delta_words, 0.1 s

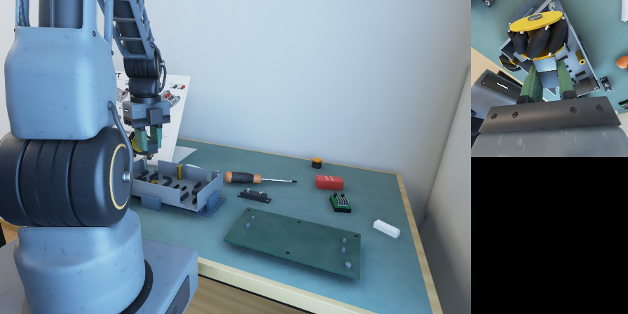R -205 232 688, 0 100 0, 74 0 67, 26. Base. Camera 362, 1 35 94, 100 -3 0

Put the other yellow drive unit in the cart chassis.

R right 26 down 1 near 7 cw 13 close 26 B500500500
